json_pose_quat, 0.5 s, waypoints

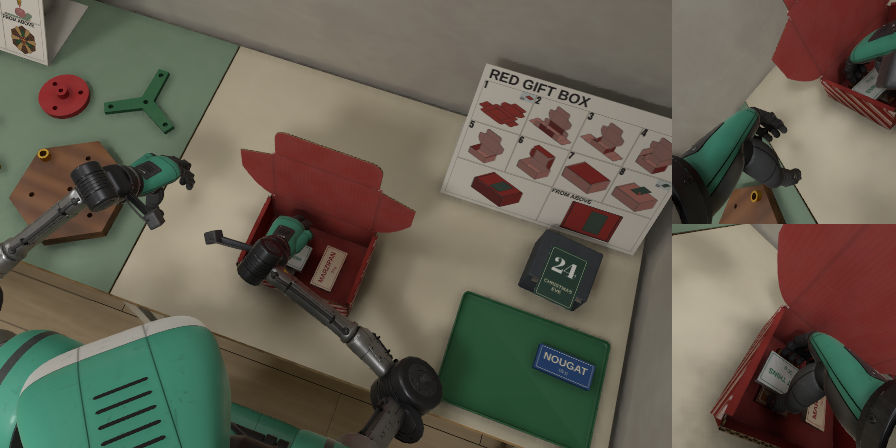R 499 14 31, -1 0 -100, 100 -4 -1, 67, tips 15 6 124, 21 89 125, 3 87 125, -13 87 122, -28 89 109. L 486 230 132, 0 0 -100, -96 28 0, 62, tips 15 -9 125, 21 -85 126, 4 -86 125, -13 -86 122, -27 -88 109. Base. Camera 91 -219 1226, 38 12 -92, 34 -94 2
{"right": {"position": [0.499, 0.014, 0.031], "rotation": [0.001, -0.720, -0.694, 0.003], "gripper": 0.067, "thumb": [0.015, 0.006, 0.124], "index": [0.021, 0.089, 0.125], "middle": [0.003, 0.087, 0.125], "ring": [-0.013, 0.087, 0.122], "little": [-0.028, 0.089, 0.109]}, "left": {"position": [0.486, 0.230, 0.132], "rotation": [0.000, -0.602, 0.799, 0.000], "gripper": 0.062, "thumb": [0.015, -0.009, 0.125], "index": [0.021, -0.085, 0.126], "middle": [0.004, -0.086, 0.125], "ring": [-0.013, -0.086, 0.122], "little": [-0.027, -0.088, 0.109]}, "base": [0.000, 0.000, 0.000]}

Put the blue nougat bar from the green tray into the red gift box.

{"right": {"position": [0.497, 0.004, 0.090], "rotation": [0.000, -0.713, -0.701, -0.001], "gripper": 0.066, "index": [0.021, 0.088, 0.125], "middle": [0.004, 0.087, 0.125], "ring": [-0.013, 0.088, 0.122], "little": [-0.028, 0.090, 0.109]}, "left": {"little": [-0.028, -0.087, 0.109]}}
